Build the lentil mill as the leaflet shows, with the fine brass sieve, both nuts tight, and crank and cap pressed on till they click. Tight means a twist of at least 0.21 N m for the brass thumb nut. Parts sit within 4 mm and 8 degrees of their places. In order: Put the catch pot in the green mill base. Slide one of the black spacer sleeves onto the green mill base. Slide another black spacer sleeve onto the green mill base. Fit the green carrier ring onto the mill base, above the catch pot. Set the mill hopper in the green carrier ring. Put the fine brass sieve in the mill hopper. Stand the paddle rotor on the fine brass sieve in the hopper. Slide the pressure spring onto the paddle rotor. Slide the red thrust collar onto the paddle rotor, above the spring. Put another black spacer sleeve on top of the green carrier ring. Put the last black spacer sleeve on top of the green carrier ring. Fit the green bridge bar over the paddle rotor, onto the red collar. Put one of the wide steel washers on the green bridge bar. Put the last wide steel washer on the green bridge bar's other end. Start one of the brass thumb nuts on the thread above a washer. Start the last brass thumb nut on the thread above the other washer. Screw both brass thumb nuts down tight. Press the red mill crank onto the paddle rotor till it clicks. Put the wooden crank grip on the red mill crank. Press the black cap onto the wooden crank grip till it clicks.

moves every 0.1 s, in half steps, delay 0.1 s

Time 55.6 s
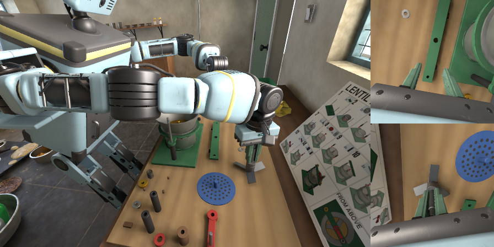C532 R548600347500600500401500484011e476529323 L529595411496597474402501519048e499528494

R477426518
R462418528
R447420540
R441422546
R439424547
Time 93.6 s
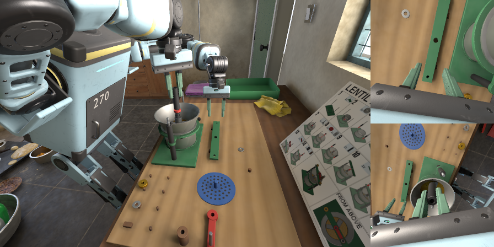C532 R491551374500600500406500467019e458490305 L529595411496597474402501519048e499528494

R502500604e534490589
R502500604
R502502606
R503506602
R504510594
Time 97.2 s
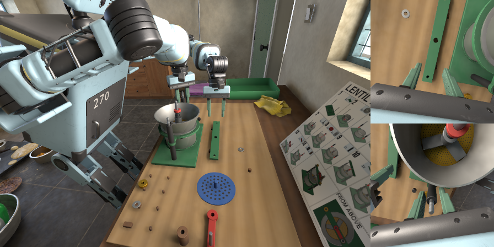C532 R493580421501600501406501467031e476504349 L529595411496597474402501519048e499528494

R505460478500498500500e492474480
R512462458500494500500
R520472431500490500500
R526480412500486500500 L501500496
R528488400500484500500 L498508487
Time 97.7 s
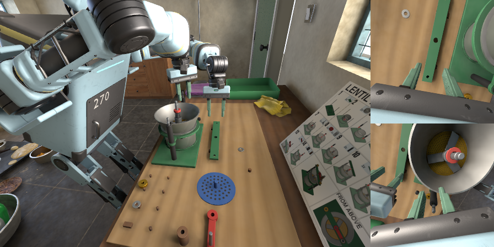C532 R496571410501600501408501462031e474499340 L529595411496597474402501519048e499528494

R526494399500484500500 L494516473
R527494397497484501500e478500417 L493526456
R527494395497484501500e475500422 L491536444
R525492397500484500500e472504424 L489540444
R523494396500484500508e469510425 L491540451
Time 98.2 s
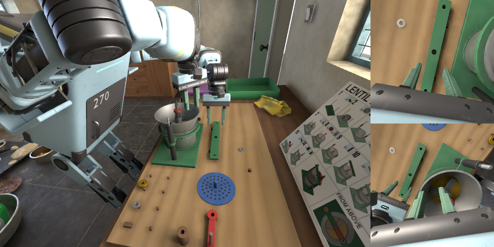C532 R503569382500600501414501448031e469499317 L527601401495597474402500519048e501531487

R520494399500486500500e467506433 L495530463
R509500406497486501500e466510436 L495522475
R493502422498488499500e467508445
R477514436500492500500 L499504497
R458526440500490500500
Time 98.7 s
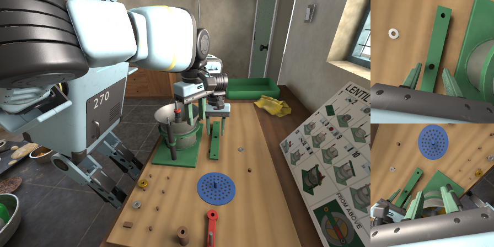C532 R505569358501600501421501438039e460502299 L526607394495597474402500519048e502535478

R442544439499486502500
R433554441500484500500
R430560444500484500500
R425562444498484499500e444530446 L500500500
R427560445498484499500e437528446
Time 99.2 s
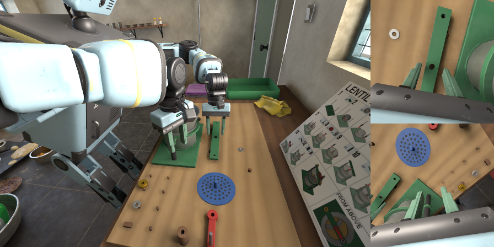C532 R488582342501600501430501428039e447509282 L526607394496597474402501519048e502535478

R429560446499484502500e436532450
R431560446499484502500e435534454
R431562448499486502500
R432560451500486500500
R434556451500486500500e419550465
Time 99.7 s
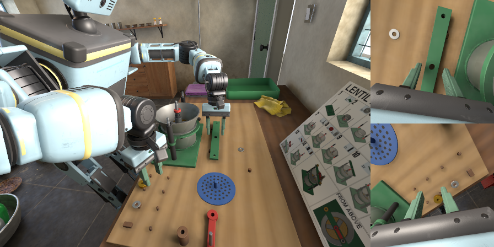C532 R469598328500600500441500419039e429518270 L526607394496597474402501519048e502535478

R443550456500488500500e424544474
R458536468500490500500e442528484
R473524479e461522492
R487512489497498501500e484516497
Re496508499 L500500500
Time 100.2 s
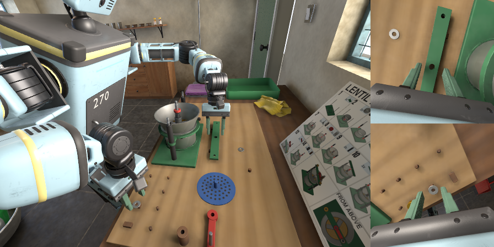C532 R458609319500600501449501414039e412527263 L526607394496597474402501519048e502535478

hold
hold
R502510501 L501514498
R502518501 L499524496
R503518499 L500526494502498501500
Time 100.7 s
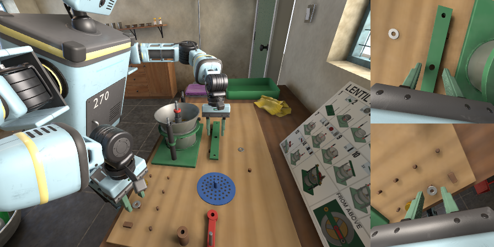C532 R457610319500600500449500414039e412529263 L526609393496597474402500519048e502536478

R501514498501500498500 L500520494
R500508500 L499514497
hold
hold
R500500500500500500461 L500498500500500500460
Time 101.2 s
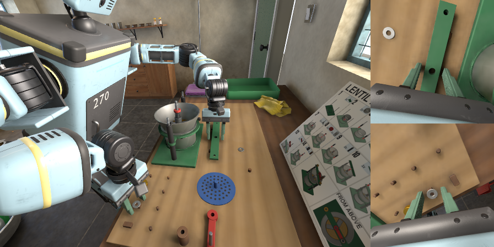C532 R458612319501600500449500414039e412530264 L526613393496597475402500518048e502538476

L500498500500500500460
L500500500500500500462
hold
R500498500 L500498500
R500484500 L502484501
R500466500 L503466503
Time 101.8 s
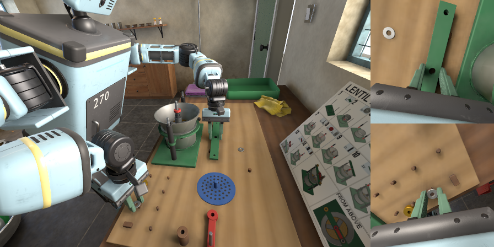C532 R458612319501600500449500414022e412530264 L526613393496597475402500518032e502538476

R500444500 L503444509
R499428502 L503428518
R503414505e490470499 L505408523
R506408506 L505398525
R516408516 L501398523
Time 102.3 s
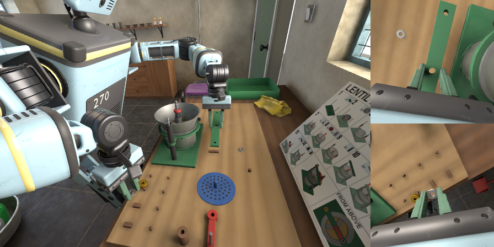C532 R458596320501600500449501414022e408525263 L527597396496597475402500518032e502530481

R524410524 L496406520500504500500
R532416531 L492434512500516500500e494462513
R535420536 L492460504499528502500
R535430534 L494476500499534502500
R532444531e540458519 L492482499500536500500
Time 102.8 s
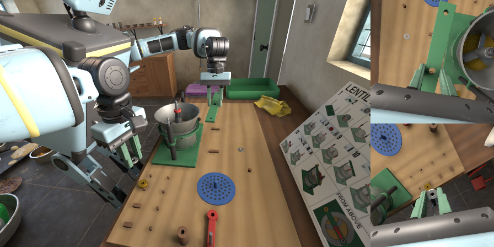C532 R464573326501600500449500414022e417515266 L526576400493597475404500529032e501519485

R524460524 L492480499500538500500
R514474515 L492478499500538500500
R508486507 L492476499500538500500
L490478499500536500500
L490476499500538500500
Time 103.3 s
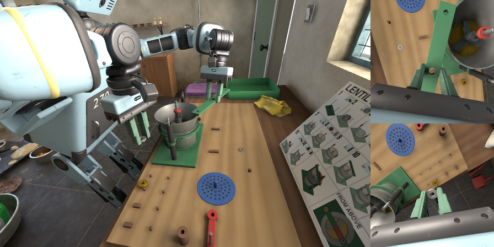C532 R470563332501600500449500414022e424508270 L524571400484597479420500560032e501519482

L490476499500538500500
L490476499500538500500
L490478499500538500500
L490478499500538500500
L490480499500538500500
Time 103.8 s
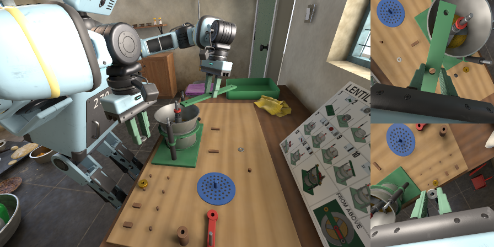C532 R470563332501600500449500414022e424508270 L521565400478597486446500584032e502517478

L489480501500536500500
L489482501500536500500
L490482499500538500500
L490484499500538500500
L489484501500538500500
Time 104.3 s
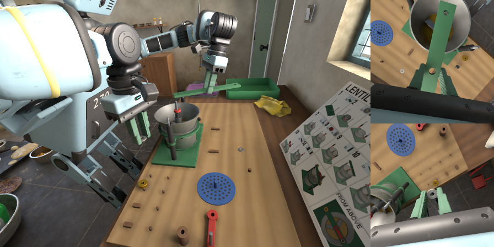C532 R470563332501600500449500414022e424508270 L518560399475597494479500598032e502516473

L485484500500538500500
L482484496500536500500
L478484495500538500500
L478488495500538500500e497482482
L478492497500538500500e494468486
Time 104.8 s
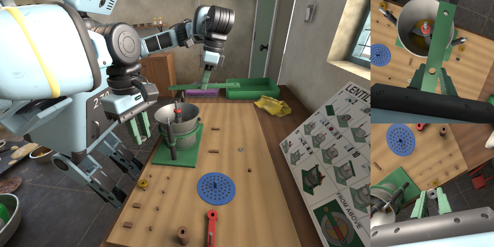C532 R470563332501600500449500414022e424508270 L514556399474597503514500599032e502514469

L476496496500538500500
L474500496500538500500
L471502493500538500500e495482488
L469504492500536500500e495478488
L467506491500538500500e496486486
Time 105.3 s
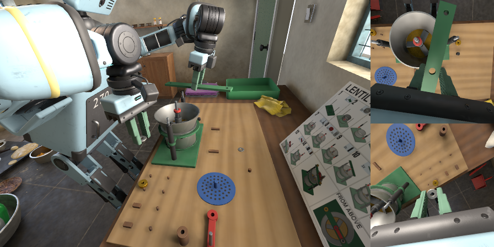C532 R470563332501600500449500414022e424507270 L507555398477597512548500588032e500509466

L469510492500538500500
L477508493500538500500
L482506496500536500500e497492489
L484504497500538500500e491476489
L484504497500538500500
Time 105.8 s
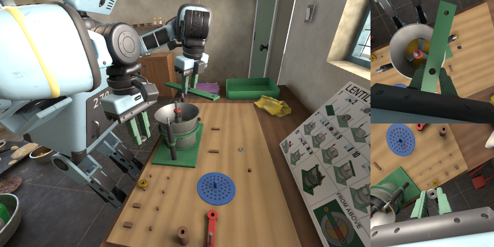C532 R470563332501600500449500414022e424507270 L500557396483597519575500566032e500507462

L484506497500536500500
L485502495500538500500
L484506497500538500500
L483508494500538500500
L483508494500538500500
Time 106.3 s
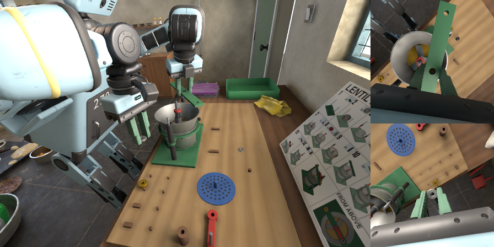C532 R470563332501600500449500414022e424508270 L495559395491597524593500535032e499505459

L481508494500538500500e498498487
L481506494500538500500e492478487
L481508494500536500500e490474486
L483508494499534502500e495490490
L485508495499530502500e499504489
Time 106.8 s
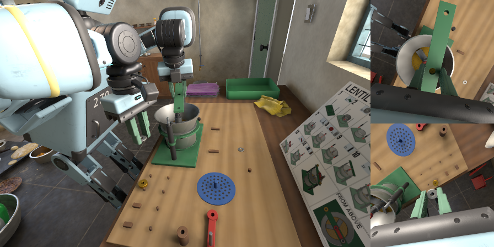C532 R470563332501600500449500414022e424507270 L490561394500597526600500501032e498502456

L489502496500522500500e499500491
L490502497500514500500
L494502498500508500500
hold
hold
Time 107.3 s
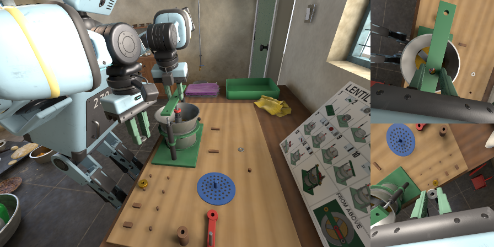C532 R470563332501600500449500414022e424508270 L488562393504597525598500482032e497503455

hold
L500502500
L502506501
L501510503
L499510502
L500508500
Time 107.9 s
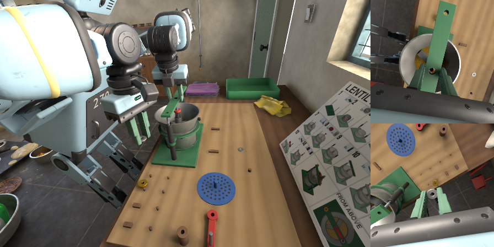C532 R470563332501600500449500414022e424508270 L488564393504597525598500482032e498503455

L500508500
L500510500
L500510500
L500508500498500499500
L499508497
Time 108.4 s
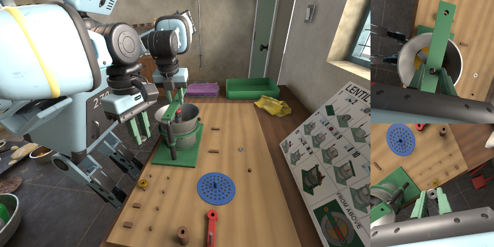C532 R470563332501600500449500414022e424508270 L488567393504597525598500482032e498505455

L498508499
L500508500
L500506500
hold
hold
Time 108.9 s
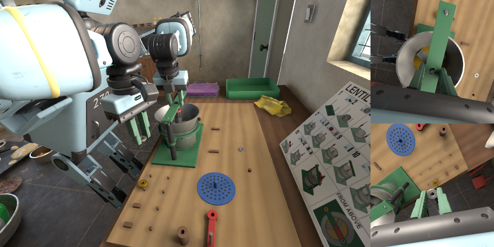C532 R470563332501600500449500414022e424508270 L488569393504597524598500482032e499506455

L500502500
L500510500
L500518500
L499520502
L499520502500500500515
L500512500500500500512
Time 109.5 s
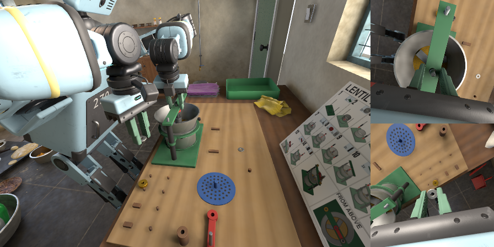C532 R470563332501600500449500414022e424508270 L488572393505597525598500482032e499508455

hold
hold
L500496500
L499482496
L502466488
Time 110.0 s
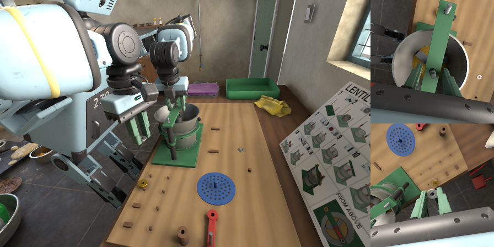C532 R470563332501600500449500414022e424508270 L488574393505597525598500482044e499509455

L509462478500496500500
L521468469497490501500
L537480455493482502500
R501498503 L556490444489472501500
R506494514 L574498446487468500500
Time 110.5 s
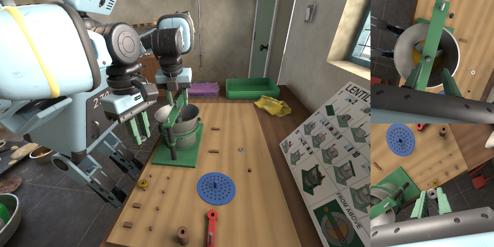C532 R470563332501600500449500414022e424508270 L492566386502597523599500489044e498506450

R513488531 L584502454486466498500
R522486555 L591510466486468498500
R529488574e569466547 L589520478488468498495
R533494588502500501500e579466561 L582536486489468496500
R536500591e579472567 L572550492487468494500
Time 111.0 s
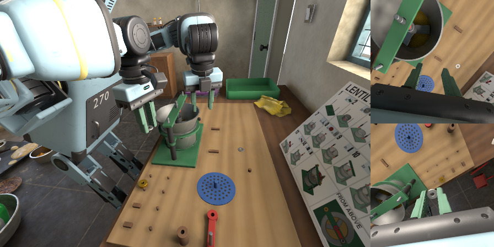C532 R474560342501600500449500414022e435502277 L513567375497599512598501519041e497511444

R532512584 L564564496487466494500
R526520569 L561576501487466494500
R518520548 L559580500487466494500
R512516529 L561586501488464492500
R506510514 L558588502489464490500
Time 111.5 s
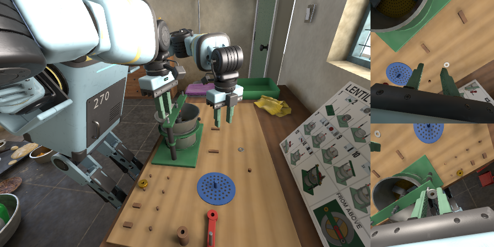C532 R482563362500600500449500414022e452499292 L531584374499600500588501548039e499523443

R501502503500500500500 L556586503490466491500
R500500500 L554578503490470491500
L547570503492474491500
L535552501494480494500
L523534501495486496500
